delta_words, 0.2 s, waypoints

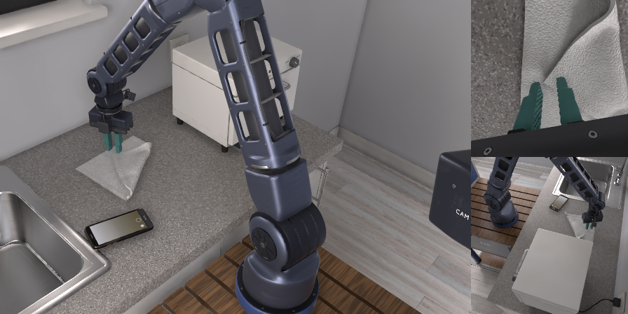R -292 894 1162, 0 100 0, 95 0 -30, 19. Camera 934, 4 61 79, 100 -7 0

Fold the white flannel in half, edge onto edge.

R right 1 down 7 away 1 cw 3
